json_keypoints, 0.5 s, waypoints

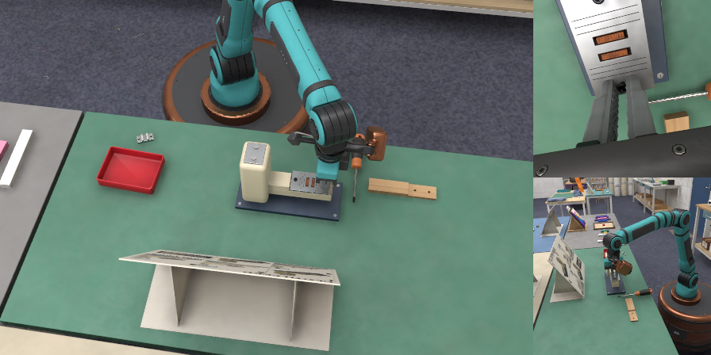R 726 362 91, 0 0 -100, -100 1 0, 10. Camera 1519 351 1295, -54 -9 -83, -14 99 -2
{"arm": {"points": [725.8, 362.4, 211.0, 740.4, 362.0, 90.9, 710.7, 362.4, 91.0]}}

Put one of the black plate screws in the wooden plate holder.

{"arm": {"points": [725.1, 363.0, 219.0, 738.9, 362.0, 99.0, 712.1, 362.4, 98.9]}}
